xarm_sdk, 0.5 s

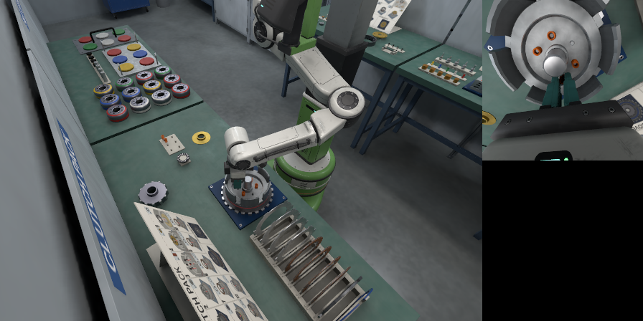R 620 201 939, 0 0 -100, 51 86 0, 11. Base. Camera 943 669 1721, -39 -53 -75, -81 58 1
arm.set_servo_cartesian([620.4, 201.2, 939.1, 179.8, 0.1, 149.2])
arm.set_gripper_position(103)
base.move(0.0, 0.0, 0.0)

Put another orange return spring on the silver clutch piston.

arm.set_servo_cartesian([617.6, 199.6, 932.7, 180.3, 0.0, 149.7])
arm.set_gripper_position(0)
base.move(0.1, -0.1, 0.0)
